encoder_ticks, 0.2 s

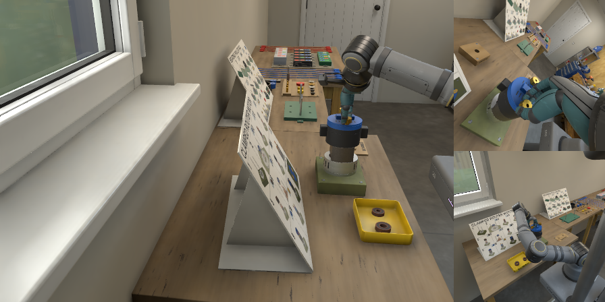R joints 105 -74 73 92 37 92 66, 446 40 203, 0 0 -100, -8 -100 0, 18, tips 18 25 104, 19 54 105, 4 57 106. Torso joints 573. Base. Camera 573 1120 575, 16 -90 -40, -99 -17 -1
3247,1205,2877,3098,2474,3100,2803,18,18,25,104,19,54,105,4,57,106,573,0,0,2048

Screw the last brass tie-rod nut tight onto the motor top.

3247,1227,2859,3083,2460,3111,2787,24,16,21,104,18,56,104,4,62,106,573,0,0,2048
